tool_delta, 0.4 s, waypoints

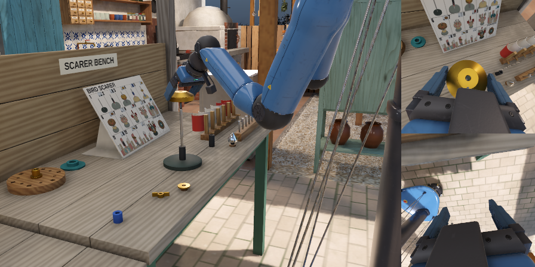R 418 339 1642, 0 100 0, 34 0 94, 94. L -72 209 1232, -41 71 57, 81 0 59, 91. Base. Camera 464, 0 27 96, 100 2 0

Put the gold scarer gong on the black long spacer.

R500500500 L493500507500500500487
